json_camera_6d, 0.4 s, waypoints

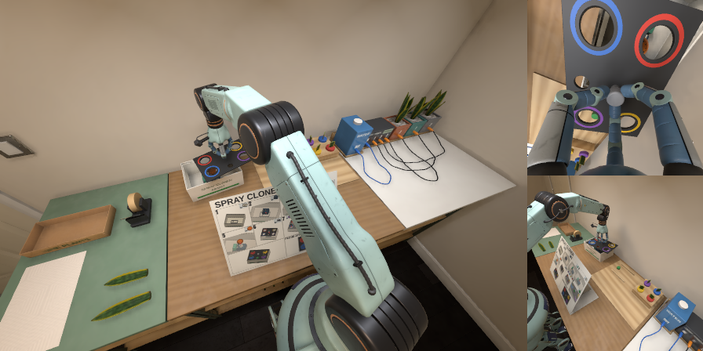R -175 -95 774, 1 64 77, -29 -73 62, 19, tips 0 -17 145, 15 8 145, -15 9 145. Base. Head -18 50. Camera 709, 0 -64 -77
{"arm": {"position": [-0.175, -0.095, 0.774], "rotation": [-0.957, 0.230, -0.174, -0.289, -0.734, 0.615], "gripper": 0.019, "thumb": [0.000, -0.017, 0.145], "index": [0.015, 0.008, 0.145], "middle": [-0.015, 0.009, 0.145]}, "base": [0.000, 0.000, 0.000], "head": [-0.316, 0.873]}

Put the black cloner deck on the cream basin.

{"arm": {"position": [-0.244, -0.075, 0.779], "rotation": [-0.991, 0.103, -0.089, -0.136, -0.759, 0.636], "gripper": 0.004, "thumb": [0.000, 0.004, 0.133], "index": [-0.012, -0.008, 0.125], "middle": [0.011, -0.006, 0.126]}, "base": [0.000, 0.000, 0.000], "head": [-0.313, 0.872]}
